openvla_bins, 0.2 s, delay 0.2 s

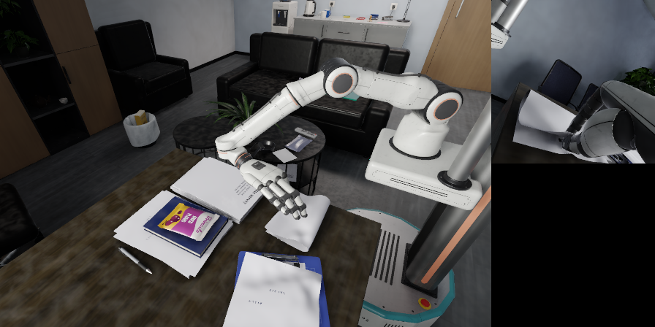R 132 145 857, 42 90 14, 50 -10 -86, 39, tips 22 60 178, 24 80 179, 6 162 176, -19 160 169, -40 151 143. Camera 1416, -1 -80 -60

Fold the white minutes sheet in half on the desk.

128 126 126 135 121 137 46 128 128 128 128 128 128 128 128 128 128 128 128 128 128 128
